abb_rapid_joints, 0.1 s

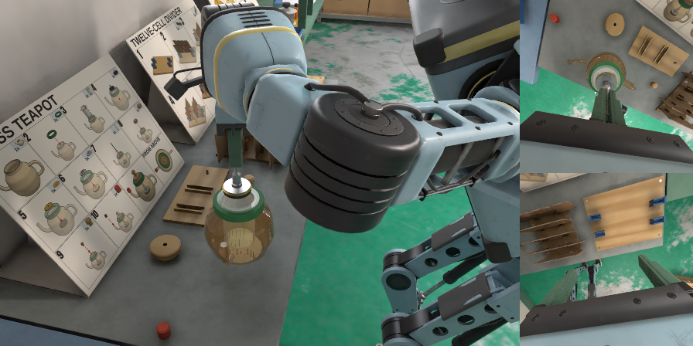R joints 6 128 32 112 124 -81 37, 434 -342 1072, 0 0 -100, 0 -100 0, 110. L joints 138 53 -97 113 -75 93 -106, 459 248 1009, 0 0 -100, 24 -97 0, 5. Torso joints 389. Base. Camera 283 830 1409, 19 -79 -58, -97 -23 0
T_ROB_R: MoveAbsJ [5.9,127.9,31.8,111.5,123.9,-81.3,36.7], vmax, fine, tool0;
T_ROB_R: g_MoveTo 110.0;
T_ROB_L: MoveAbsJ [138.1,52.8,-97.2,113.0,-75.5,93.1,-106.0], vmax, fine, tool0;
T_ROB_L: g_MoveTo 5.1;
Set_torso [388.7];
Set_base [0.0,0.0,0.0];

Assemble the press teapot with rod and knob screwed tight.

T_ROB_L: MoveAbsJ [137.8,52.8,-97.3,113.2,-75.7,92.9,-106.0], vmax, fine, tool0;
T_ROB_L: g_MoveTo 0.0;
Set_base [-0.3,0.2,0.0];
